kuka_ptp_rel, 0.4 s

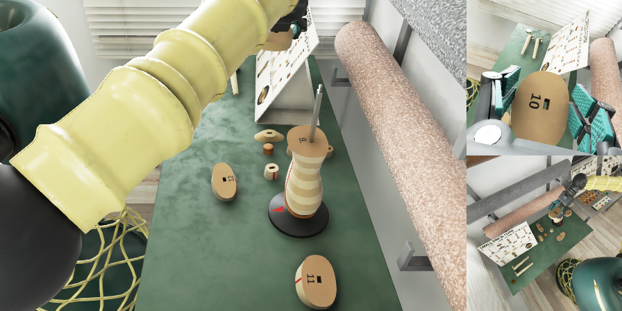R joints 119 33 90 104 143 59 -35, 593 133 387, -17 70 -69, 97 23 0, 78. Torso joints 405. Base. Camera 678 -607 698, -16 73 -66, 98 22 1

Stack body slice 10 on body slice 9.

PTP_REL {A1 -1.82, A2 4.07, A3 1.09, A4 -6.38, A5 1.23, A6 8.17, A7 -6.31}
GRIP(65.1)
